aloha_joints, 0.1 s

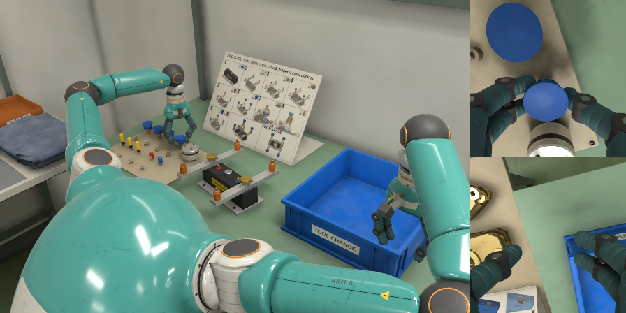R joints 108 111 -53 118 118 -106 -42, 368 -380 183, 0 0 -100, 15 99 0, 51, tips 0 -34 145, 12 34 147, -12 34 147. L joints 105 94 -79 83 -78 86 -9, 526 479 37, 0 0 -100, 92 -39 0, 23, tips 0 20 145, 12 -20 147, -12 -19 146. Torso joints 381. Camera -286 -602 774, 60 61 -52, 69 -72 -4
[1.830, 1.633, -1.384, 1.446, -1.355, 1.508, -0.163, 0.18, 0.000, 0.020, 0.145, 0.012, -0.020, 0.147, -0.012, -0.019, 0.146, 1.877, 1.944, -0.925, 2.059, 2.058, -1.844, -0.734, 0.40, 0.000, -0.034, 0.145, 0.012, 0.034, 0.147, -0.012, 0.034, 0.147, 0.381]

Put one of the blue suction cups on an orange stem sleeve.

[1.832, 1.636, -1.383, 1.450, -1.354, 1.511, -0.160, 0.06, 0.000, 0.010, 0.141, 0.012, -0.010, 0.143, -0.012, -0.012, 0.143, 1.877, 1.944, -0.925, 2.059, 2.058, -1.843, -0.734, 0.40, 0.000, -0.034, 0.145, 0.012, 0.034, 0.147, -0.012, 0.034, 0.146, 0.381]
